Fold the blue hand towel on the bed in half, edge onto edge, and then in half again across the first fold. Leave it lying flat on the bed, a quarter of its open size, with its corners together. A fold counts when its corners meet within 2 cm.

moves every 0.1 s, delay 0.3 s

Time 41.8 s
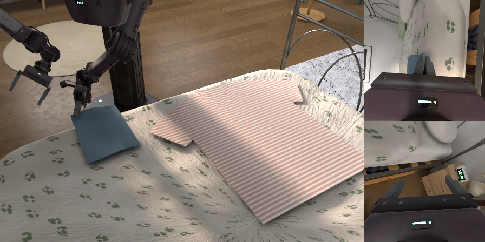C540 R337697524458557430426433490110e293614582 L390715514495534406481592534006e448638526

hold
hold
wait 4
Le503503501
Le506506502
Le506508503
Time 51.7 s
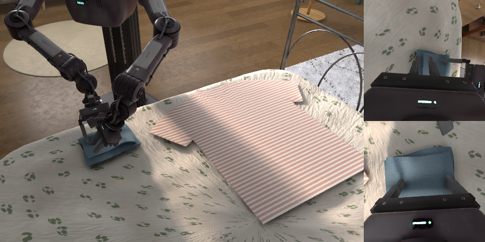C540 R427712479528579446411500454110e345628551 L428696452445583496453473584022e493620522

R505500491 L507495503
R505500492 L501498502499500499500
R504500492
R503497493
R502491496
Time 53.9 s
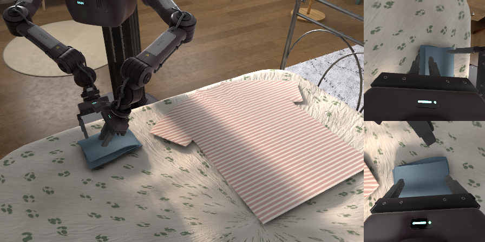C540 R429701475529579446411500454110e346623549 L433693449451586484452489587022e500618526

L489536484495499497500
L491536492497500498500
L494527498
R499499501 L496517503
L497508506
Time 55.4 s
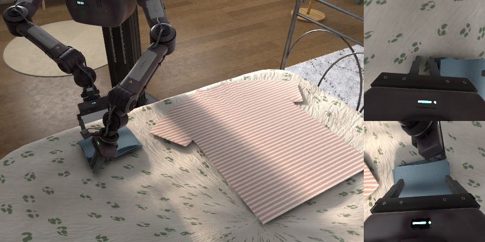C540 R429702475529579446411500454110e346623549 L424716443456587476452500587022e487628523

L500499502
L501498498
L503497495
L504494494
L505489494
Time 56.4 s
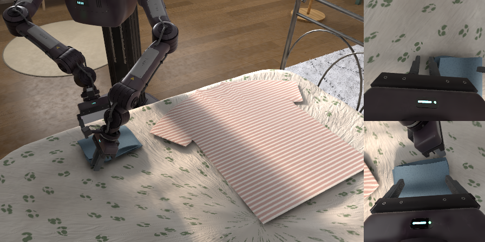C540 R429702475529579446411500454110e346623549 L427709442456587476452500587022e492624523

L502493505
L499499501500500500500
hold
R500499500499500500500
R503502494496499498500
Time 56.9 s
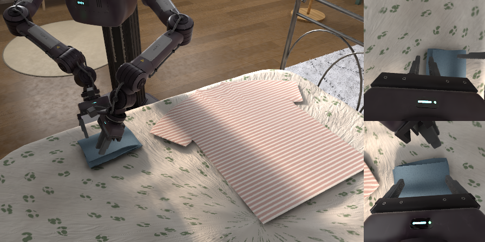C540 R429702475529579446411500454110e346623549 L432697447456587476451500587022e501620526

R505505488492498496500
R506507485491499495500
R505508486491499495500
R503509492494499497500
R500511498
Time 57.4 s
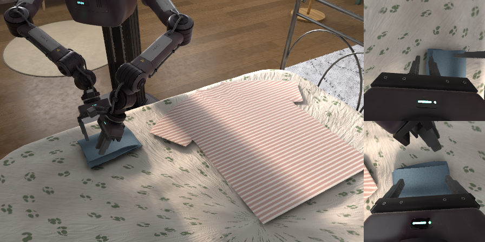C540 R431703471532573440412500452110e347625550 L432697447456587476451500587022e501620526

R500512500
R501512500
R501508500
R500505500
R502502499
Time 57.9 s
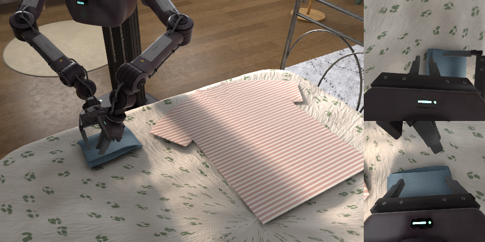C540 R432710467535568436413500451110e350630551 L432697447456587476451500587022e501620526

R505500497
R507499496
R507499496
R508499496e516499499
R508499495e517499500
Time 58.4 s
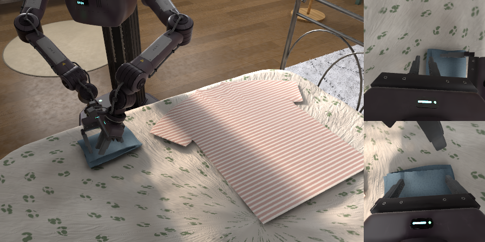C540 R434712465535568436413500452110e354631552 L432697447456587476451500587022e501620526

R508499495e517501502
R507499496e517501502
R506499496
R506498497
R504494498
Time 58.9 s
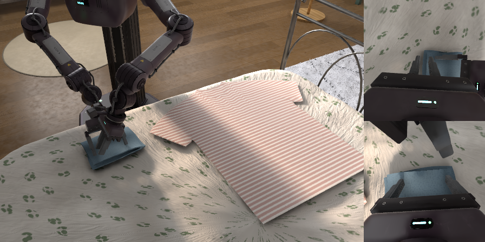C540 R438712462535568436413500452110e361631552 L432697447456587476451500587022e501620526

R500488500
R493481505
R485478511
R478480519
R475484524e459489499
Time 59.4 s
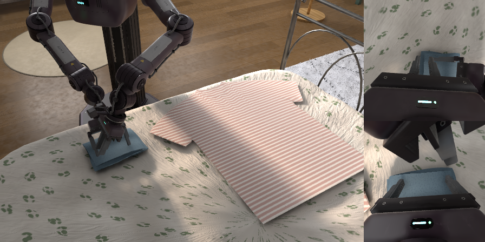C540 R440709461535568436413500452110e360629551 L432698447456587476451500587022e501620526

R483490517
hold
hold
hold
hold
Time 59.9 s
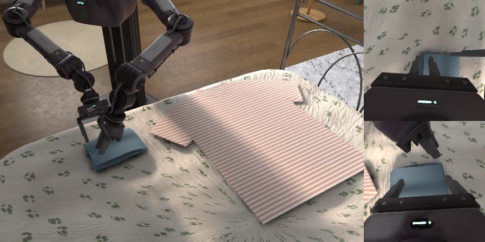C540 R430701470535568436412500452110e344624550 L431697447456587476451500587022e501620526

hold
Le496508500
Le495515502
Le493518503
Le492517503
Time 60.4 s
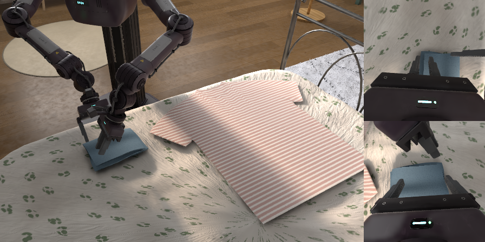C540 R431701470535568436413500452110e344624550 L431697447456587476451500587022e500621526

Le491517503
Le491518503
Le490518503
L499499501e488517503
R499498501 Le487516503
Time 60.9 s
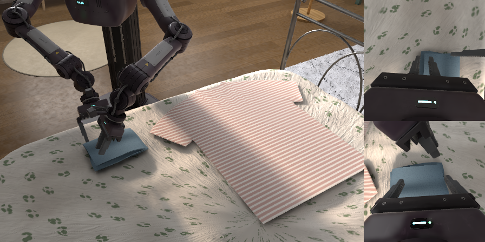C540 R431701470535568436413500452110e344624550 L432697447456587476451500587022e498631529

Le487516503
Le486515503
Le485514503
Le484514503
Le483514503
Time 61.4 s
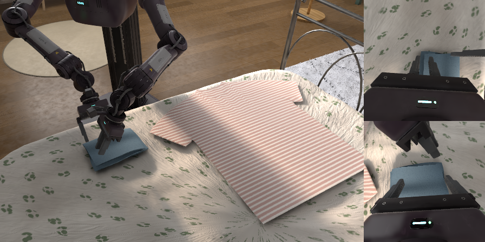C540 R430701470535568436412500452110e344624550 L432697447456587476451500587022e492640532

L497499499501498498500
L492500495503494496500
L489501493505491494500
L489503492507489493500
L490505492507488492500
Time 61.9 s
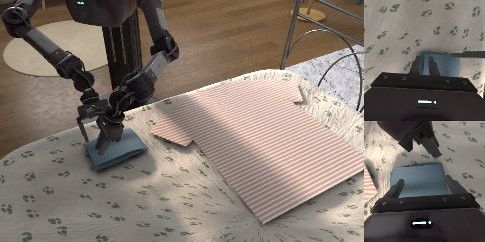C540 R431701470535568436413500452110e344624550 L429698446461589476446499584022e485644532

L491507493506488492500
L492509494506489492500
L493511495507489492500
L494512496507488492500
L497513496506488492500
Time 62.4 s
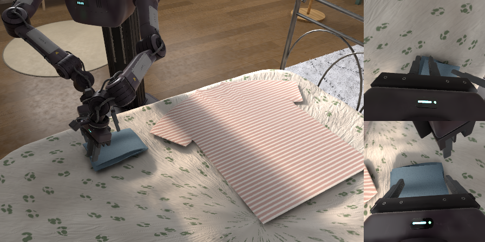C540 R431701470535568436413500452110e344624550 L425702441478596481431498572022e471637524

L499517498504491494500e470482494
L499522501502496497500e481497501
L500523503e490507504
L501518505e496509504
L502510506e501510504
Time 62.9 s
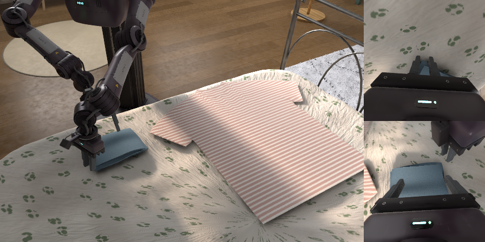C540 R430701470535568436412500452110e344624550 L423712439491599489419500559022e456628520

L502503509e506510504
L502499511
L502498510
L502498509
L502498509
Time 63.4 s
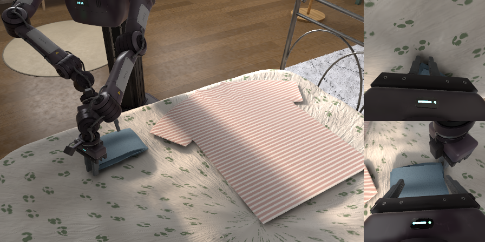C540 R431701470535568436413500452110e344624550 L424717442491599488419500559022e458634522

L502497509
L501498508
L501498505
hold
L499498501
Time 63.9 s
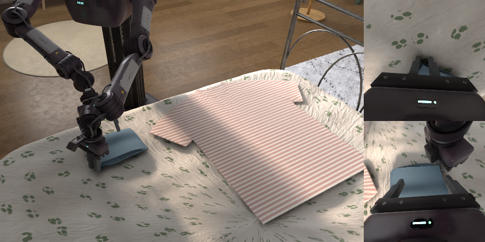C540 R431701470535568436413500452110e344624550 L425717445491599488419500559022e462639524

L498498497
L497495493
L497491490
L497482491
L498470496
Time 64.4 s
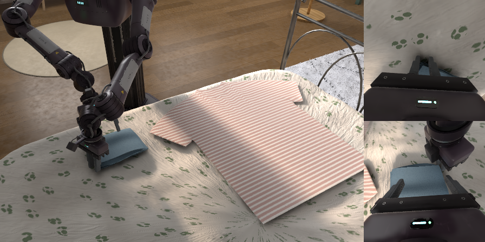C540 R431701470535568436413500452110e344624550 L424716443491599489419500559022e460637523

L502464502
L509465507e510501500
L511475508e508503501
L506488505
hold
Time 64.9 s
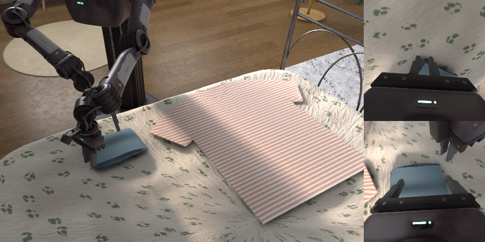C540 R431701470535568436413500452110e344624550 L425702441491599488419500559022e462633521

hold
hold
R484493497500501500500 L499502515
R468488492500503500500 L497506527
R459485490500504500500 L495511529
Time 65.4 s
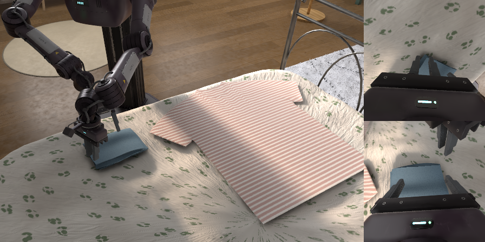C540 R430701470535568436413500452110e344624550 L427699443491599488419500559022e463633521

R457485491500503500500e473488504 L494514525
R455486491500504500500e474487505 L495519520
R455487492500504500500e473489508 L495521514
R453489493500504500500e473492510 L496518507
R452488492499504500500e474492511 L499513503
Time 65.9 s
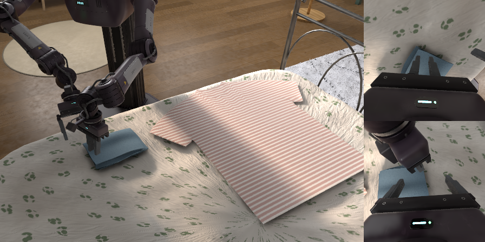C540 R409694465531568434410500457110e329619552 L424706455492599488419500559022e466645529

R452490494500504500500e475491512 L501508501
R452491496500505500500e477493513 L501504500
R453492497500504500500e479494513 L501502500
R455493497500504500500e481495513 L501500498
R458494498500504500500e483497513 L502500497
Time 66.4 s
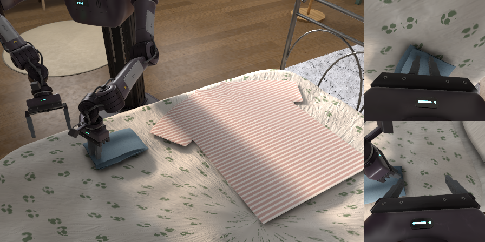C540 R383689461526568431406500465110e314614559 L424713456491599489419500559022e467648531

R462495499500503500500e485496512 L503499497
R477497500500502500500 L504499497
L504499496
R501499501 L504499497
L503498498
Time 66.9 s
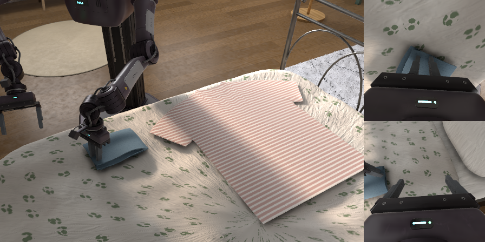C540 R362686460522568430404500470110e305611566 L425714454491599489419500559022e467647530

L501494499
L501488499
L502479495
L505472490
L508470484
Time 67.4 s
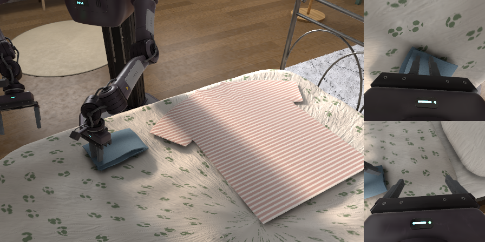C540 R362686460521568430404500471110e305611566 L426711452491599489419500559022e467645529

L510474482
L507484489
hold
hold
hold
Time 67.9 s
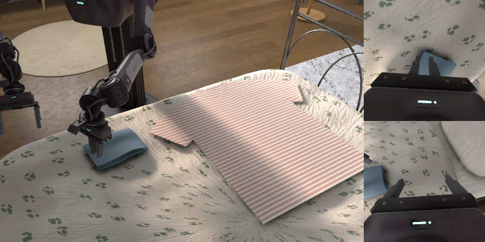C540 R362686460521568430404500471110e305611566 L430699444491599489419500559022e466635522

hold
hold
L501499501
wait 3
L496504510
L492509518e498517509
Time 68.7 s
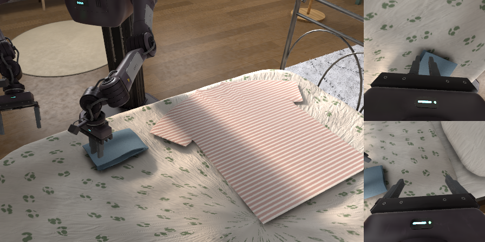C540 R362686460521568430404500471110e305611566 L430699444491599489419500559022e466635522

L492514519
L492516516
L494518513
L495519510
L498516506
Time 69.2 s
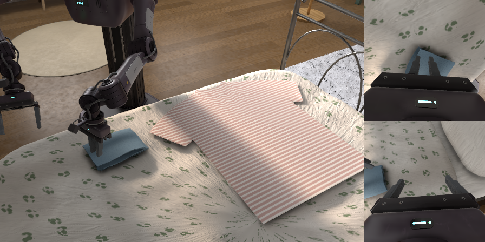C540 R363686460521568430404500471110e305611566 L427705451492599488419500559022e466643527

L500512502
L501508501
L501505501
L502501500
L504500499
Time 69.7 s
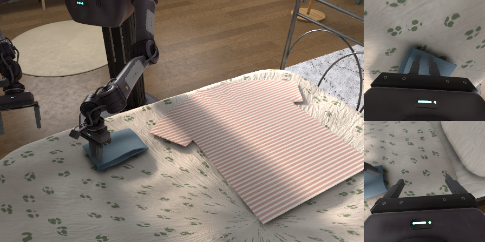C540 R362686460521568430404500471110e305611566 L426713453491599489419500559022e467646529

L506499497
L507499496
L507499496
L507500496
L507499496
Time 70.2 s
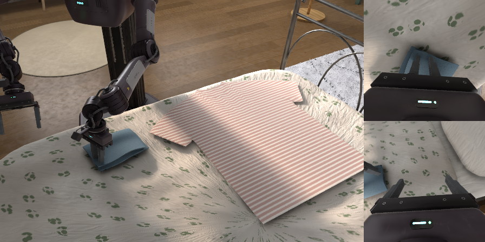C540 R362686460521568430404500471110e305611566 L428713452491599489419500559022e468645529

L507499496
L507499496
L506498497
L503494499
L502488500
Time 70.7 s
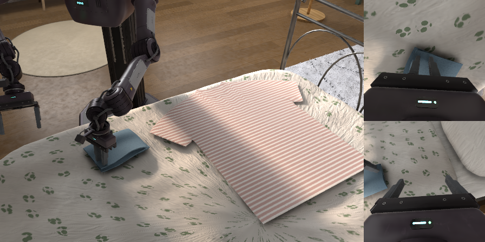C540 R362686460521568430404500471110e305611566 L431713449491599489419500559022e469643527

L502477500
L503471501
L502479501
hold
hold
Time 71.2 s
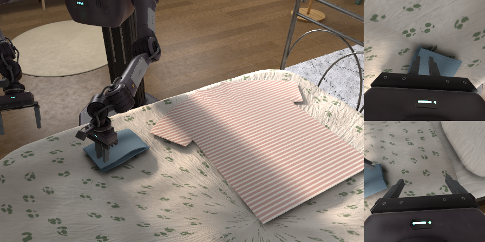C540 R363686460521568430404500471110e305611566 L433704448491599488419500559022e470641526

hold
hold
hold
Le503490494
Le506484491
Le506484492
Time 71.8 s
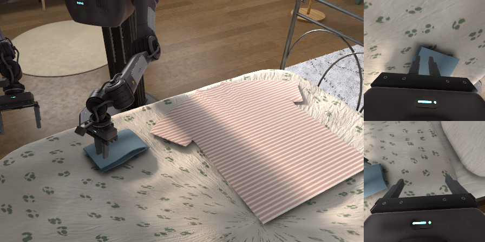C540 R362686460521568430404500471110e305611566 L433703448491599489419500559022e469640525

Le504485493
Le503485493
Le502486493
Le502485493
Le501484493
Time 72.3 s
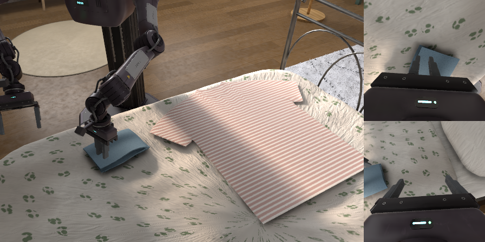C540 R363686460521568430404500471110e305611566 L433703448492599489419500559022e474632522

Le500485494
Le499486494
Le498485494
Le498485495
Le498484495
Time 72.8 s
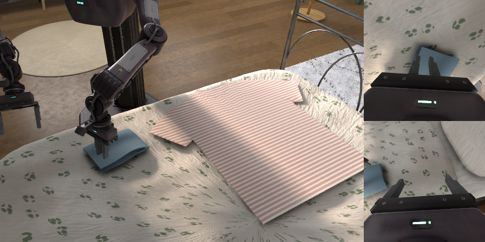C540 R363686460521568430404500471110e305611566 L433703448492599489419500559022e476625519

Le497484495
Le495486495
Le495486496
Le494487496
Le493486495
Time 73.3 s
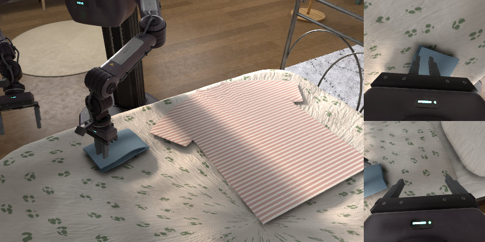C540 R363686460521568430404500471110e305611566 L433703448491599489419500559022e478616517

Le492485495
Le492484496
Le492486497
L501494503500500500540e495488497
L503485504500500500540e502487500
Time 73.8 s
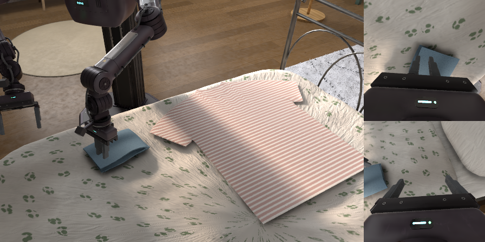C540 R363686460521568430404500471110e305611566 L433703448492599489419500559022e477607515

L506478505500500500540
L509475506500500500540
L511475507500501500540
L513476508500502500540
L515477509500503500540
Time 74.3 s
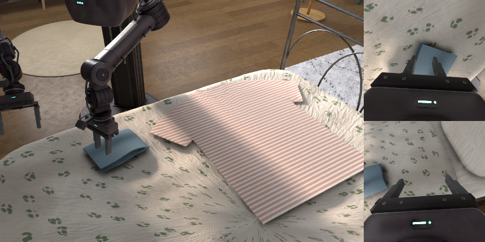C540 R363686460521568430404500471110e305611566 L436695450491599489419500559056e481599515

L518478509500503500540
L520479510500504500540
L522480511500505500500
L524481512501504499500
L526483512501504499500e516489510
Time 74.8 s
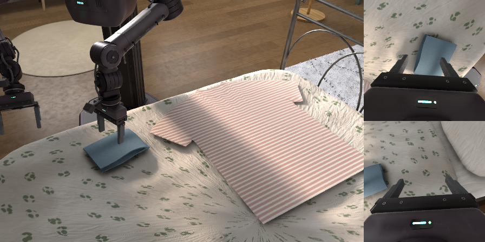C540 R363686460521568430404500471110e305611566 L445683454491599489423500563099e493592520

L527485512500504500500e518490512
L528487512500504500500
L527489512500504500500
L526491511500503500500
L520495509500502500500
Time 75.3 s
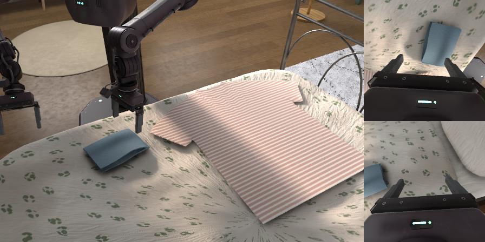C540 R363686460521568430404500471110e305611566 L459674460490599490428500570110e506587527

L509497505
hold
hold
hold
hold
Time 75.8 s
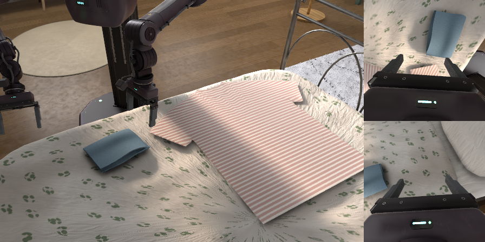C540 R363686460521568430404500471110e305611566 L468672463490599490431500572110e512587532

hold
hold
hold
hold
hold
